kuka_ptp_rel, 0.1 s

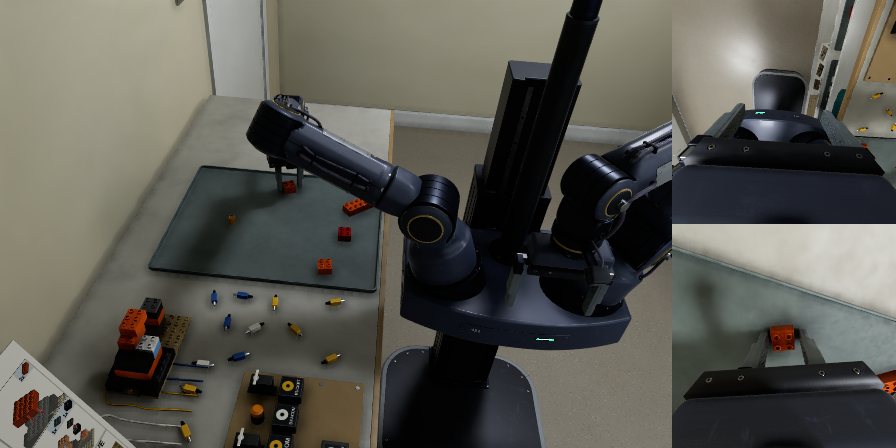R joints 98 48 -63 87 64 69 -16, -261 -547 24, 0 0 -100, -38 92 0, 44. L joints -42 20 10 100 -16 77 58, 307 -21 264, 0 0 -100, 0 -100 0, 110. Torso joints 481. Base. Camera 945 -304 906, -77 -7 -64, -12 99 4

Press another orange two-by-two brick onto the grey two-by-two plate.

R: PTP_REL {A1 0.01, A2 0.08, A3 0.04, A4 -0.10, A5 0.00, A6 0.00, A7 0.09}
R: GRIP(3.6)
